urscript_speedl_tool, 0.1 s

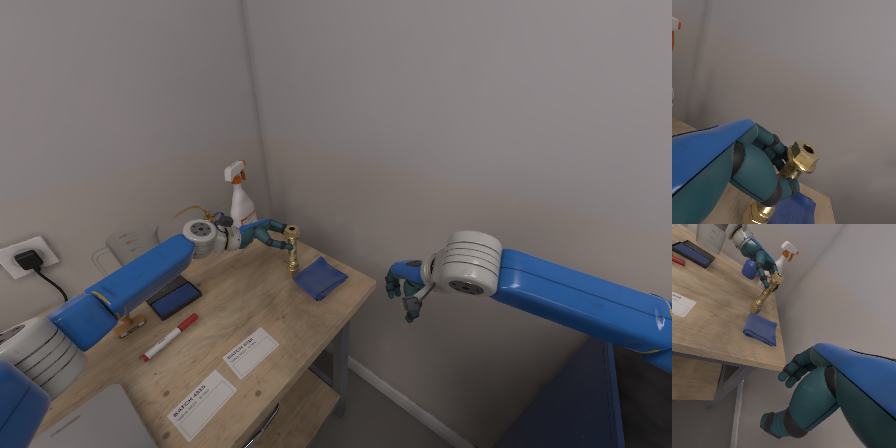R 136 437 363, 0 100 -1, -31 0 95, 50, tips 15 15 124, 21 79 125, 4 79 125. L -123 429 567, 91 40 -12, -12 -2 -99, 17, tips 12 -30 124, 23 -61 125, 5 -62 125. Base. Head -3 33. Camera 630, 0 55 84, 100 0 0

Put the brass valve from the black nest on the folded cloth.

speedl(in_tool([0.000, 0.000, 0.000, 0.00, 0.00, 0.00]), a=5) # right
rq_move(123) # right
set_thumb([0.000, 0.000, 0.000]) # right
set_index([0.000, 0.000, 0.000]) # right
set_middle([0.000, 0.000, 0.000]) # right
speedl(in_tool([-0.021, -0.008, 0.051, -0.07, -0.30, 0.02]), a=5) # left
rq_move(248) # left
set_thumb([0.000, 0.000, 0.000]) # left
set_index([0.000, 0.000, 0.000]) # left
set_middle([0.000, 0.000, 0.000]) # left
set_base([0.000, 0.000, 0.00])
set_head([0.00, 0.00])
